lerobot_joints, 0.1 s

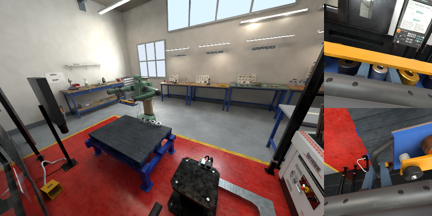R joints 88 29 -77 116 63 -98 81, 737 13 911, 50 1 -87, -1 100 0, 12. L joints 103 63 -119 136 -18 -76 -72, 735 264 909, 100 1 7, 1 -100 0, 31. Torso joints 453. Base. Camera 1950 1832 1537, -77 -51 -39, -53 85 -5
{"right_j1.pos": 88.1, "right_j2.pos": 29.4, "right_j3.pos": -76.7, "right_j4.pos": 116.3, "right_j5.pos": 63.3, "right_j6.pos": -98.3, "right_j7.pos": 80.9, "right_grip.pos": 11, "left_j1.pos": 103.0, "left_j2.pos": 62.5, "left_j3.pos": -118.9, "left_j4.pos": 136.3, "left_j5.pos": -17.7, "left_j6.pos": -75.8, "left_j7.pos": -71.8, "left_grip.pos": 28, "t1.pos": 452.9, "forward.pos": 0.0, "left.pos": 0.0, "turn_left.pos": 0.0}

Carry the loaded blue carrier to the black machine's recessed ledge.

{"right_j1.pos": 88.1, "right_j2.pos": 29.4, "right_j3.pos": -76.7, "right_j4.pos": 116.4, "right_j5.pos": 63.2, "right_j6.pos": -98.6, "right_j7.pos": 81.5, "right_grip.pos": 0, "left_j1.pos": 103.3, "left_j2.pos": 62.5, "left_j3.pos": -118.9, "left_j4.pos": 136.3, "left_j5.pos": -18.1, "left_j6.pos": -75.9, "left_j7.pos": -72.5, "left_grip.pos": 28, "t1.pos": 454.2, "forward.pos": 27.2, "left.pos": -58.4, "turn_left.pos": 0.0}
